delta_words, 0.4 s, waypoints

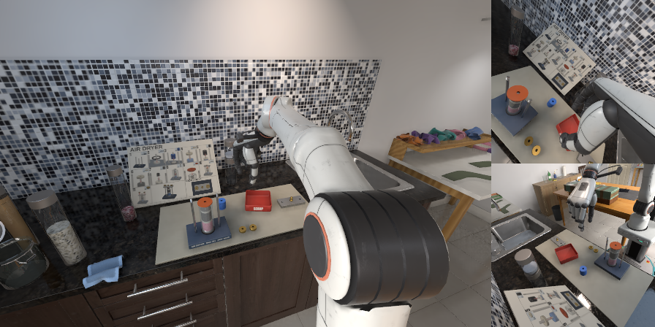R 0 389 659, 1 100 0, -53 0 85, 42, tips 21 23 176, 21 110 178, 9 62 105, -14 57 94, -30 56 85. Camera 618, 0 46 89, 100 0 0

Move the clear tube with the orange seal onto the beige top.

R left 138 down 2 near 67 ccw 2 open 1t500500500m500500500l499500499
